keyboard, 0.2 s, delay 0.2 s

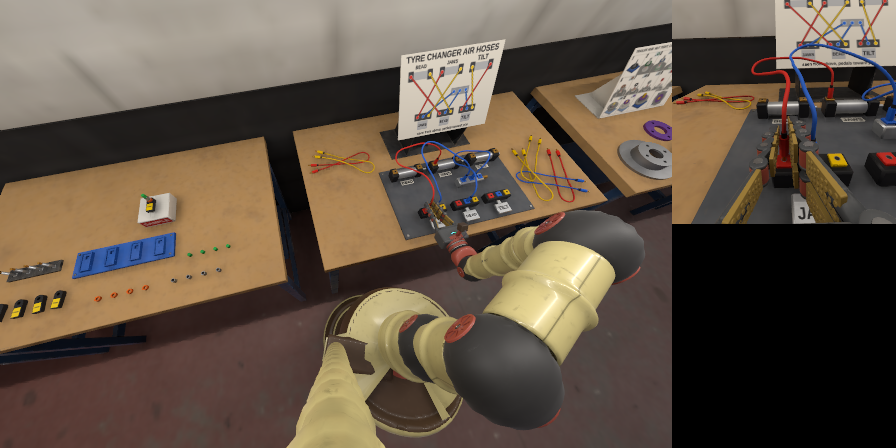R 373 776 435, -24 21 95, 97 -2 25, 11. Base. Camera 865, 0 91 42, 100 0 0

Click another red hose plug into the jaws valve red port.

> x11
